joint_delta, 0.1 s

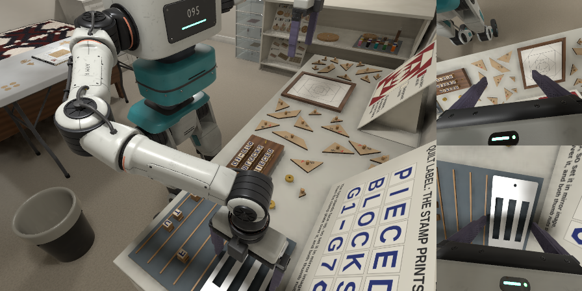R joints 77 40 -88 60 -95 80 -74, 577 -343 820, 0 0 -100, 100 7 0, 128. L joints 104 78 -83 123 -76 106 -132, 339 340 1037, 0 0 -100, 0 100 0, 128. Torso joints 362. Base. Camera 691 -540 1387, -49 56 -67, 77 63 -4

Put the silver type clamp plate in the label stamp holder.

R494497499495499494498500
